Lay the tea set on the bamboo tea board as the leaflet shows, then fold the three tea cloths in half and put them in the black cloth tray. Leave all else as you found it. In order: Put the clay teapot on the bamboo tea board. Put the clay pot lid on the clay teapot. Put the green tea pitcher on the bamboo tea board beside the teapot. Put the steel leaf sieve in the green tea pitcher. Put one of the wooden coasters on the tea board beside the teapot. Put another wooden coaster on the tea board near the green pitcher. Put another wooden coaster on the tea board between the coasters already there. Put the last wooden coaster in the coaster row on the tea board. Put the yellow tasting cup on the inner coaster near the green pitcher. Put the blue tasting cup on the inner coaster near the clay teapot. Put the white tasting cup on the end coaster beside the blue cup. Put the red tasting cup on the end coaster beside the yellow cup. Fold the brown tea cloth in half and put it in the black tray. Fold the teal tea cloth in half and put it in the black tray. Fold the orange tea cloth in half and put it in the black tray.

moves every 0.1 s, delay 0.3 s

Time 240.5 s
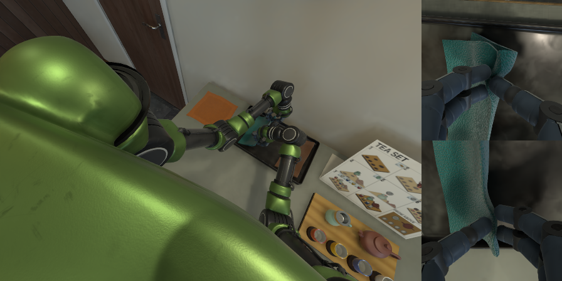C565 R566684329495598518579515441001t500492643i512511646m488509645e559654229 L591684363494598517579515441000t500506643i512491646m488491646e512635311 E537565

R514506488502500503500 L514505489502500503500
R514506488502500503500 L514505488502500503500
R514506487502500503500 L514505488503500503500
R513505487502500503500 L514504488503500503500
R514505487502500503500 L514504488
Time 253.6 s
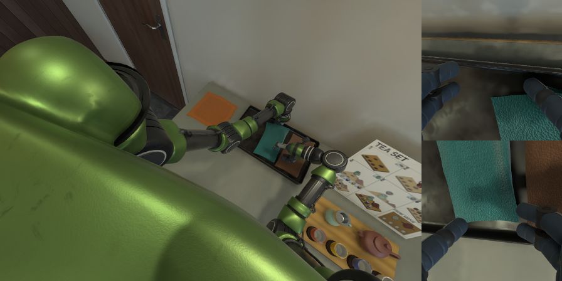C565 R590680311480594529576534444050t500466646i512533647m488533647e562655220 L595695373492589545576535445065t500542646i512459647m488460647e515633309 E537565

L498501500501499500500t500499500
L498502499501497500500
L498502498501495499500t500494500i500504500m500504500
L499502497502493498500t500495500i500505500m500505500
L499502496502492498500t500495500
L500502496503492497500t500495500i500505500m500505500
L500502496503491497500t500495500i500504500
L500502496503491497500t500495500i500505500m500505500
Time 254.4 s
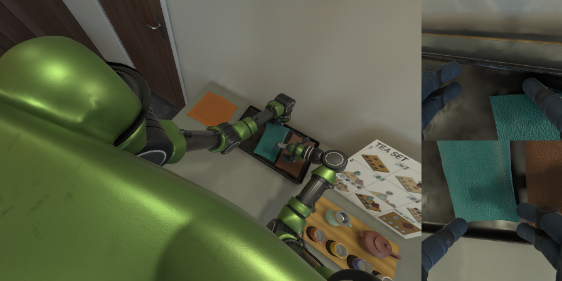C565 R590680311480594529576534444050t500466646i512533647m488533647e563655220 L595695373491589545579534448061t500540646i512462647m488463647e515634308 E537565

L501501496503491497500t500495500i500504500m500504500
L501501496503491497500t500495500i500505500m500505500
L502501496503491497500t500495500i500505500m500504500
L501501496503491498500t500495500i500505500m500505500
L502501496503492498500t500495500i500504500
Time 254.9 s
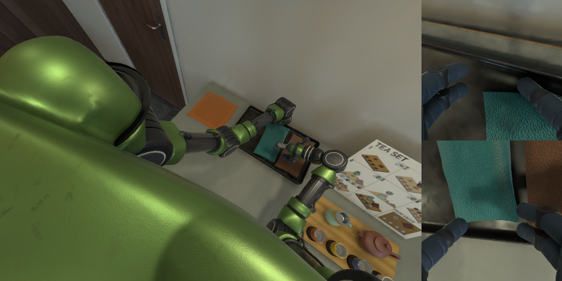C565 R590680311480594529576534444050t500466646i512533647m488533647e563655220 L596695371490588547586532459049t500535645i512468647m488468647e514636306 E537565

L501501497502493498500t500495500i500504500m500504500
L501501498502494498500t500499500i500501500m500501500
L500501498501495497500t500495499i500504499m500504499
L500501499499496495500t500496500i500503500m500503500
L500501500496497492500t500495499i500504499m500504499
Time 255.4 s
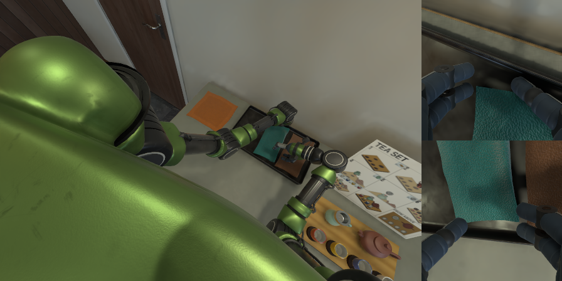C565 R590680311480594529576534444050t500466646i512533647m488533647e562655220 L597696369487586549591530471037t500528645i512474647m488474647e514637303 E537565

L499501500494498491500t500500501i500500501m500500501
L498501501494498490500t500497500i500502500m500503500
L498502500494498491500t500501501i500500501m500500501
L498502500495499493500t500499500
L499502500m500499500
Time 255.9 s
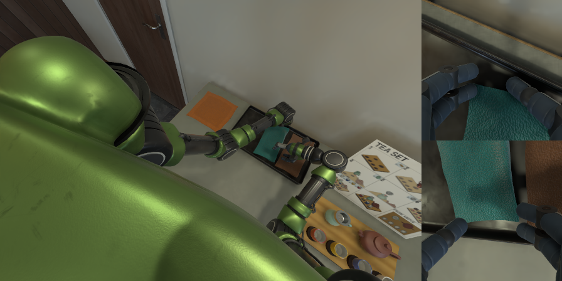C565 R590680311480594529576534444050t500466646i512533647m488533647e562655220 L597697369490588546594524476028t500524645i512478646m488478646e512638303 E537565

L499502500499500498500
hold
Lt500501501
hold
Lt500502501
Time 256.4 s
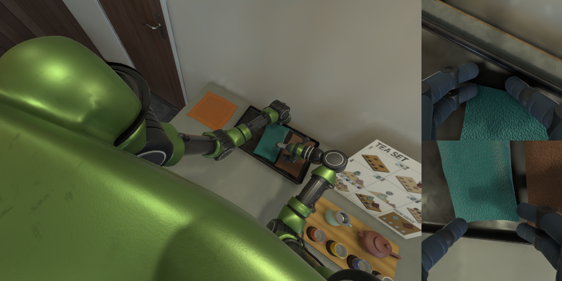C565 R590680311480594529576534444050t500466646i512533647m488533647e563655220 L597698369498592540596512476027t500522645i512478647m488478647e509640304 E537565

hold
Lt500499501i500502500m500502500
L500501499t500496499i500504499m500503499
L501501499500499501500t500490497i500509498m500508498
L503502498499499502500t500484494i500513496m500513496
L503501498499499503500t500484494i500512496m500513496
L504500498500499503500t500488495i500510496m500513496
L504500498501499503500t500493497i500507498m500511497
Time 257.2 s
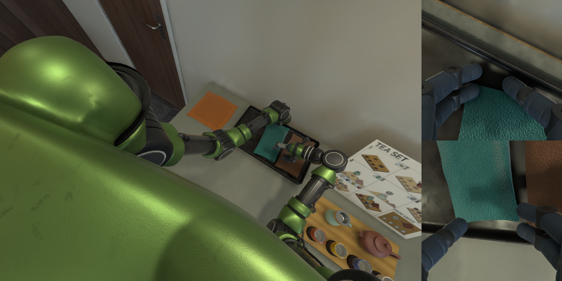C565 R590680311480594529576534444050t500466646i512533647m488533647e563655220 L598698369498592540597512477018t500518644i512483646m488481646e509640304 E537565

L504500498501499504500t500496499m500508498
L503500498501499505500t500497500i500504500
L504500498502498505500t500497500i500504499m500505499
L504501498503498506500t500496499i500505499m500506499
L505500498505498508500t500495499
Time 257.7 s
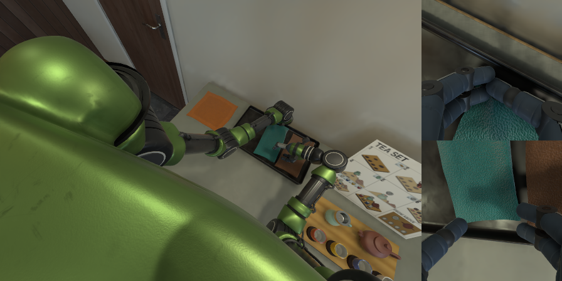C565 R590680311480594529576534444050t500466646i512533647m488533647e563655220 L599698369493591540596517478000t500503639i512494643m488492643e513637304 E537565

L505501498507497511500i500505499m500508498
L504502498507498510500t500495498i500506498
Lt500495498i500507498m500509497
Li500507497
Li500507497
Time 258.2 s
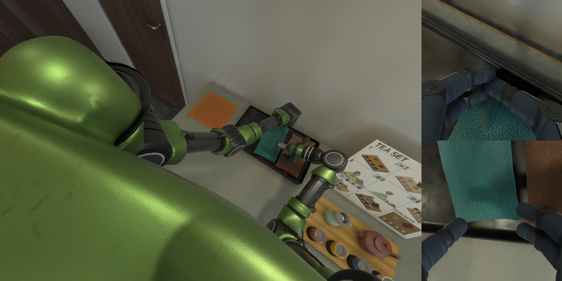C565 R591680311480594529576534444050t500466646i512533647m488533647e563655220 L601698368483588544594528482000t500502640i512495644m488492644e520632305 E537565

Lt500494498
Li500507497m500510496
hold
Lt500494497i500508497
L500500499499500498500
L499500500496501494500m500511497
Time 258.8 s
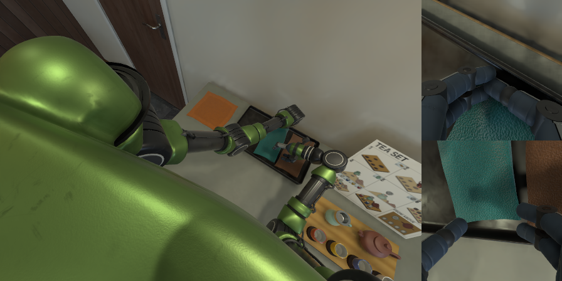C565 R591680311480594529576534444050t500466646i512533647m488533647e563655220 L601699368477585547593534484000t500501641i512495644m488492645e523630305 E537565

L498500500492502489500i500509496m500511496
L497499500489502486500t500494497
L497500500487503484500
L497501499487503484500
L500500499503499503500t500493497
hold
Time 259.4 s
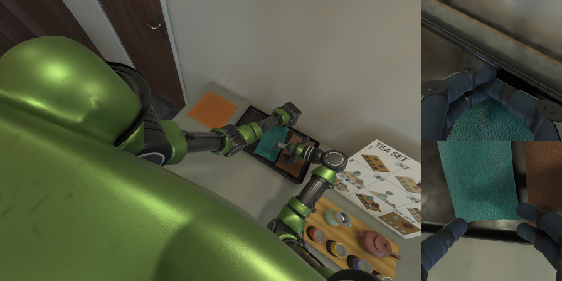C565 R591680311480594529576534444050t500466646i512533647m488533647e563655220 L601698368486590542595524480000t500501641i512496645m488492645e518633305 E537565

hold
hold
Lt500493496i500509496m500510496
L499499500500500500500m500510496
hold
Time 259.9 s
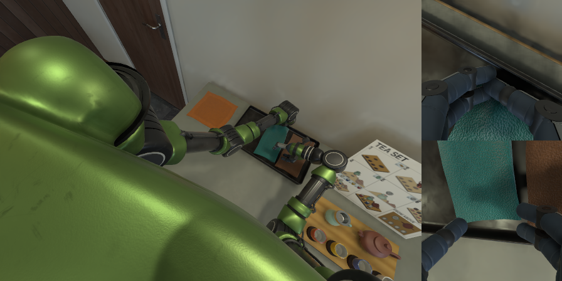C565 R591680311480594529576534444050t500466646i512533647m488533647e563655220 L601698368488591540596521480000t500500641i512496645m488494645e518634305 E537565

L499499500497501496500t500496498i500507497m500508497
L499499500492502489500t500503501i500501499m500502499
L498499500489503485500t500509504i500496502m500497502
L497499500488503484500t500510504i500494502m500495502
L497500500489505486500
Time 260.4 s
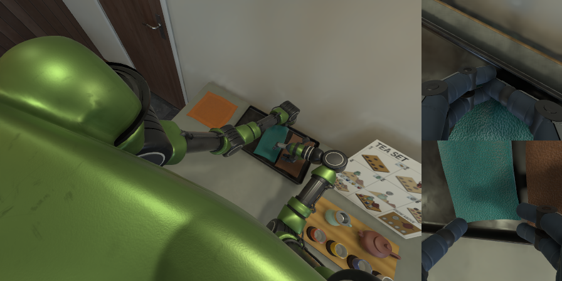C565 R590680311480594529576534444050t500466646i512533647m488533647e563655220 L601698368487591540595522480000t500500641i512496645m488494645e518634305 E537565

L499501499490508487500m500496501
L500501499491510488500m500496501
L500501498492511490500t500502500i500498500m500495501
L501501497495511493500t500503500i500498500m500495501
L502501497498511497500t500502500
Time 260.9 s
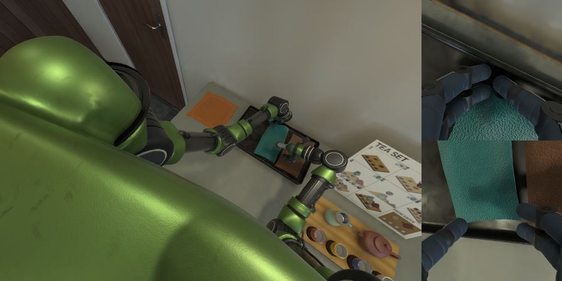C565 R590680311480594529576534444050t500466646i512533647m488533647e563655220 L601698368508596526596500472003t500511645i512490647m488491646e511637307 E537565

L502501496500511500500t500504500i500497500m500494501
L503501495501511502500t500502500
L502500495502511502500t500505500i500495500m500493501
L502500495502511501500t500502500i500497500m500495501
L502500495502512501500t500505500i500494500m500492500
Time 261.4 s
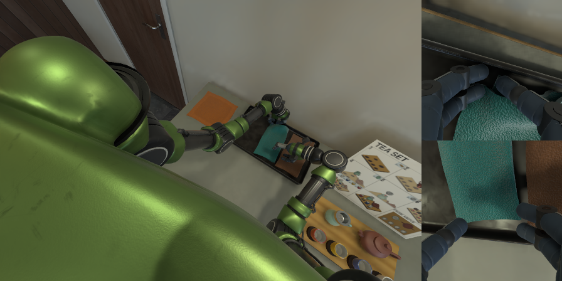C565 R591680311480594529576534444050t500466646i512533647m488533647e563655220 L603697367520596518590490458009t500514645i512488647m488486647e509637310 E537565

L502500494501511501500t500502500i500498500m500495500
L502500494501509501500t500506500i500494500m500490500
L502499495501506501500t500503500i500498500m500494500
L503499495t500507500i500493500m500490500
L503499496t500503500i500497500m500494501
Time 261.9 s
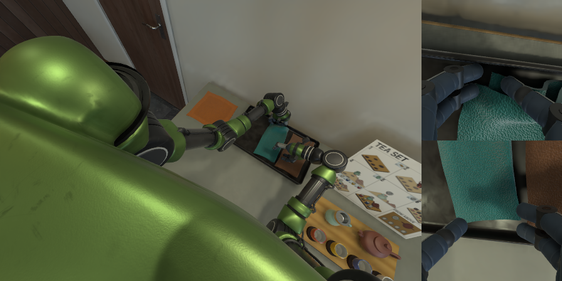C565 R590680311480594529576534444050t500466646i512533647m488533647e563655220 L604697366520596517582493444021t500519645i512482647m488479646e511635312 E537565

L503500496501501501500t500508500i500492500m500489500
L503500497t500503500i500497500m500494500
L503499496t500508500i500491500m500489500
L503499496t500503500i500497500m500493500
L503499496500501500500t500509500i500491500m500488500
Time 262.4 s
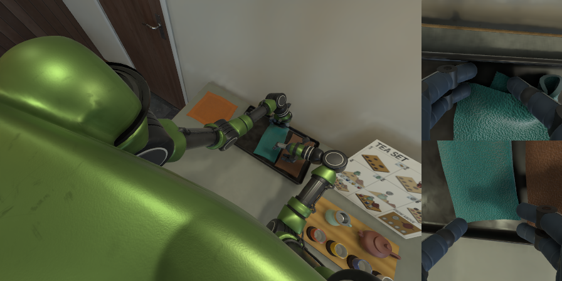C565 R590680311480594529576534444050t500466646i512533647m488533647e562655220 L605697364520597517579495439034t500525645i512476647m488471646e513634312 E537565

L503500496t500503500i500497500m500494500
L503500496t500509500i500491500m500488500
L504500495501501500500t500503500i500497500m500494500
Lt500510500i500490500m500488500
Lt500508500
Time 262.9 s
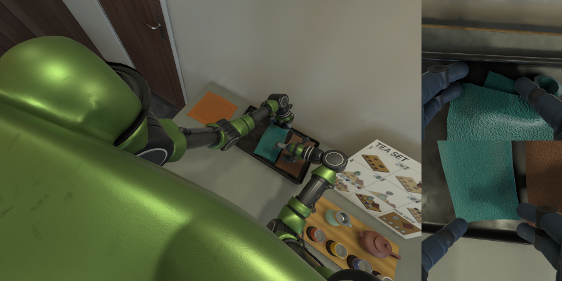C565 R590680311480594529576534444050t500466646i512533647m488533647e562655220 L607697362519597518579496438053t500534646i512467647m488460646e514633312 E537565

L500500499t500509500
Lt500506500
Lt500505500m500498500
Lt500499500i500502500m500500501
Lt500491500i500506500m500507501
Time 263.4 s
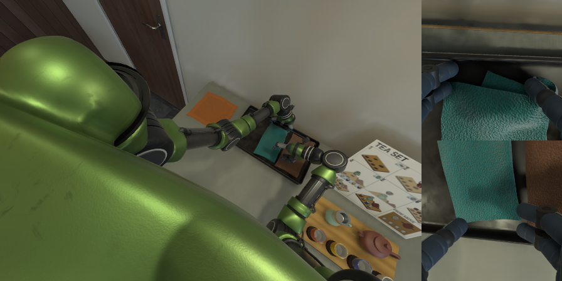C565 R590680311480594529576534444050t500466646i512533647m488533647e562655220 L608697361519596518578497438072t500544646i512458647m488450646e515632311 E537565

Lt500483498i500511499m500512500
Lt500481497i500513498m500516499
L499501499t500487498i500511499
Lm500511500
Lt500497500i500505500m500509500
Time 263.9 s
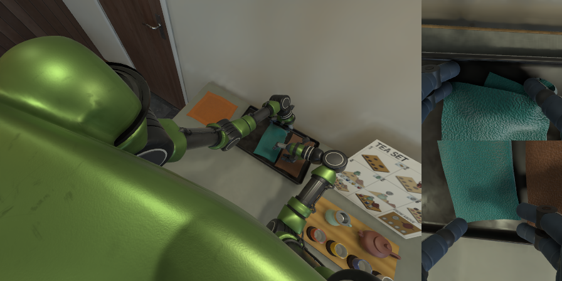C565 R590680311480594529576534444050t500466646i512533647m488533647e563655220 L608697361519596518578497438065t500539645i512462647m488452646e515632311 E537565

Lt500499501
Lt500500501m500507500
Lt500501501
Li500500501
Lt500502501m500505500
Li500499501
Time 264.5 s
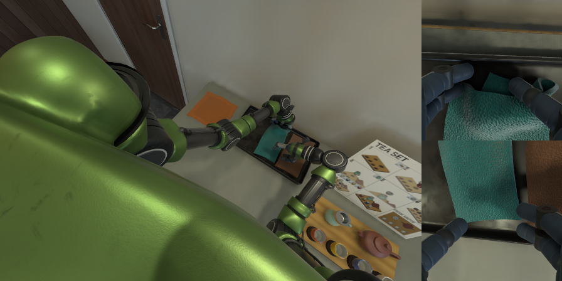C565 R590680311480594529576534444050t500466646i512533647m488533647e563655220 L608697361519596519578497438041t500527645i512473646m488463646e515632311 E537565

L499500499t500500501i500501500
L496500501498498499500t500494499i500505499m500510500
L492500504498496499500t500488496i500509497m500514498
L491500505498496500500t500484494i500513496m500518497
L493501503500497501500t500486495i500511497m500516497
L496501501502498503500t500493499i500506500m500510499
L499501499504499505500t500500502m500504500
L500501498505500507500t500504503i500499502m500500501
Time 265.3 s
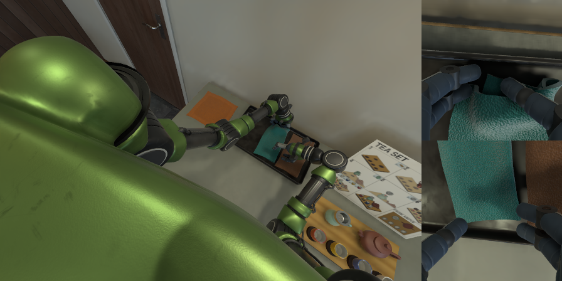C565 R590680311480594529576534444050t500466646i512533647m488533647e563655220 L606697363518597517580496440019t500515641i512483643m488475645e514633311 E537565

L501501498505500506500t500504503
L500501499504500505500t500503502m500499501
Lt500503502i500498501
L498500500m500498501
L497501501501499501500
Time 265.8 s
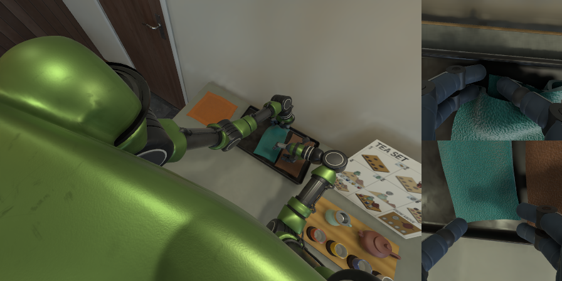C565 R590680311480594529576534444050t500466646i512533647m488533647e562655220 L606698363511597523581505441014t500514643i512486645m488480645e516632311 E537565

L497501501t500504501i500498501m500497501
L497500501501499501500t500505502i500496501m500498502
L496500502501499501500t500507502i500495501
L496501502501499501500t500504502i500498501m500501502
L496501502502499502500t500504501
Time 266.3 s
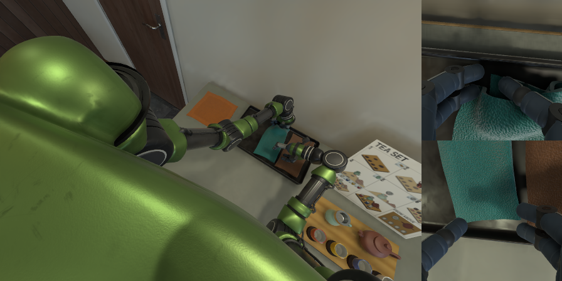C565 R590680311480594529576534444050t500466646i512533647m488533647e563655220 L605698363508597525581508442017t500516644i512484646m488480645e517632311 E537565

L497501502t500500501i500503500m500502501
L497500502502499502500t500495499i500504499m500503499
L496500502502499502500t500488496i500509497m500507497
L496501502502499503500t500482492i500513495m500512495
L496500502502499503500i500512496m500511496
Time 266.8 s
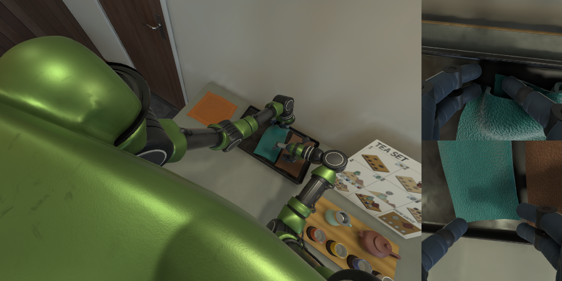C565 R590680311480594529576534444050t500466646i512533647m488533647e563655220 L605698364506596527581511443020t500519645i512482647m488483647e517632310 E537565

L497499502503499503500t500490496m500509497
L497498501503499503500t500495499i500504499
L498499501503499503500
Lt500494498i500503499m500507498
L499501500i500504499m500508498
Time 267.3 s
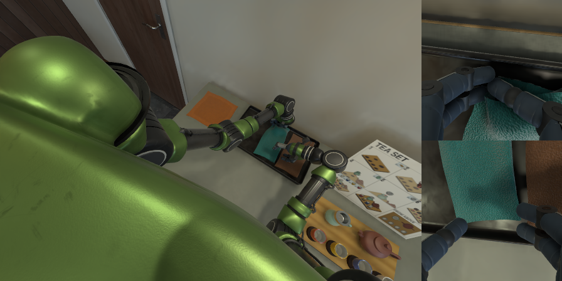C565 R590680311480594529576534444050t500466646i512533647m488533647e563655220 L603698365502596530582516445000t500505640i512495642m488490643e517632310 E537565

hold
L498502499t500494498
Li500504499m500509497
Lt500493497
hold
hold
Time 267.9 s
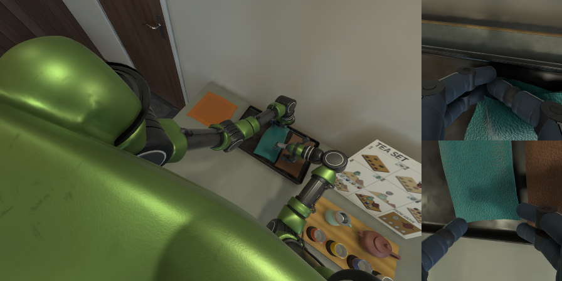C565 R590680311480594529576534444050t500466646i512533647m488533647e563655220 L603698365499595531582519446000t500504641i512496643m488491644e518631310 E537565

Lt500494497
Lt500494498
Li500503499m500508498
Lt500495498
Lt500495498
Lt500497499i500502500m500506498
Lt500498500i500500501m500505499
L499501500t500499500m500504499
L499500500t500503501i500497501m500501500
L499498500t500507503i500494502m500498501
L498495500t500509503i500493502m500497501
L498492499t500514502i500489501m500490501
L498490497499501501500t500511501i500491500m500488501
L499488495499501502500i500493500m500492501
L499489493499501504500t500508500i500491500m500492500
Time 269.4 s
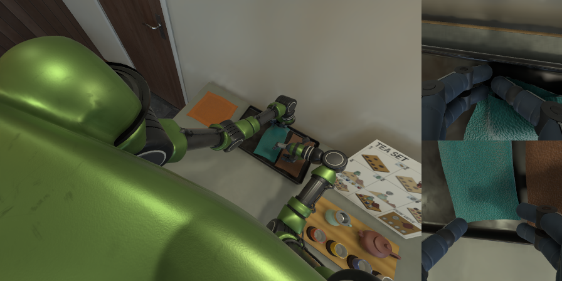C565 R590680311480594529576534444050t500466646i512533647m488533647e563655220 L603698365499595531582519445002t500510644i512490646m488490646e518631310 E537565

L500489492499501504500i500492500m500494500
L500490492499501505500t500514500i500485500m500487500
L500490493499502504500t500513500i500486500m500487500
L499490493499501504500
L499491494499501504500m500494500
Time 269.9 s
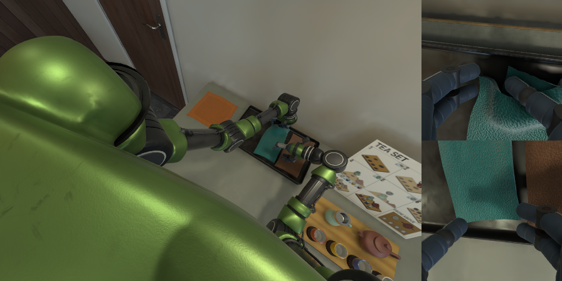C565 R590680311480594529576534444050t500466646i512533647m488533647e563655220 L603694364497595530581520444026t500522645i512480646m488479647e518631309 E537565

L499493495
hold
L499498498
hold
hold
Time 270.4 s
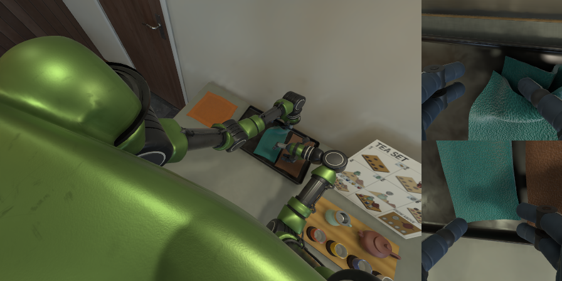C565 R590680311480594529576534444050t500466646i512533647m488533647e562655220 L603690361491595529578525443054t500536645i512465646m488465647e521629309 E537565

L499499500
L500500501501501500500
L500500503502501500500
L500501505504501500500
L500502507505501500500
L500503507506501500500
L499504507506501500500
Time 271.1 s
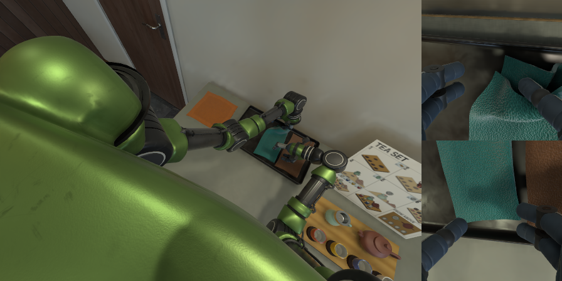C565 R590680311480594529576534444050t500466646i512533647m488533647e562655220 L603690361491595530578525442055t500536645i512464646m488465647e521629309 E537565

L498505506506501501500
L497506504505502501500
L497507504505501501500
L497507502503501500500
L498507502
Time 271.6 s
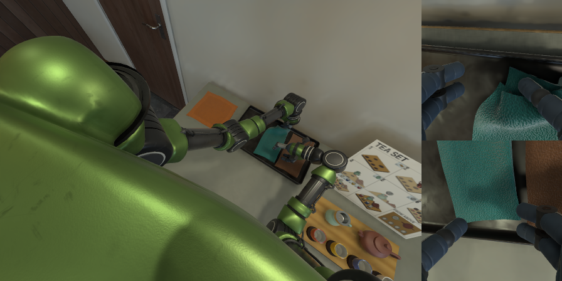C565 R590680311480594529576534444050t500466646i512533647m488533647e562655220 L603692364491592537577530443055t500536645i512464646m488465647e521629308 E537565

L499505501
L499503500
hold
hold
hold
